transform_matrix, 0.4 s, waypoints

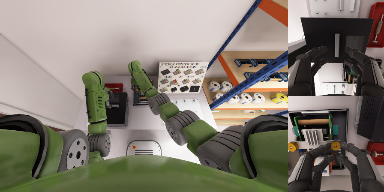R 587 62 113, 0 0 -100, -5 100 0, 20, tips 18 -18 146, 18 18 147, -18 6 146, -18 -6 145. L 409 253 202, 0 0 -100, 100 0 0, 46, tips 18 31 147, 18 -31 147, -18 -31 146, -18 31 147. Base. Head 0 60. Camera 101 2 827, 50 0 -87, 0 -100 0
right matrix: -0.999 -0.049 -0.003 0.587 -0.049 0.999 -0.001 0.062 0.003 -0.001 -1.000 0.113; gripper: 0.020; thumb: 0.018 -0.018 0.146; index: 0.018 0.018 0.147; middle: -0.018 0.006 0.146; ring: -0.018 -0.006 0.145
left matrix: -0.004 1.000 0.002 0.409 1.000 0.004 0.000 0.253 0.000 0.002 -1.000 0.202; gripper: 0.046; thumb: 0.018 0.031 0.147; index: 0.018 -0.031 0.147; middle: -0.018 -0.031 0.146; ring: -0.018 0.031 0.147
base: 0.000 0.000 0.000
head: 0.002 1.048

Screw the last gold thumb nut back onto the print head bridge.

right matrix: -0.966 0.259 -0.002 0.586 0.259 0.966 0.007 0.056 0.004 0.006 -1.000 0.113; gripper: 0.005; thumb: 0.018 -0.010 0.143; index: 0.018 0.007 0.143; middle: -0.018 -0.004 0.141; ring: -0.018 0.004 0.141
left matrix: -0.004 1.000 0.002 0.409 1.000 0.004 0.001 0.253 0.001 0.002 -1.000 0.202; thumb: 0.018 0.030 0.147; index: 0.018 -0.031 0.146; middle: -0.018 -0.032 0.146; ring: -0.018 0.032 0.147
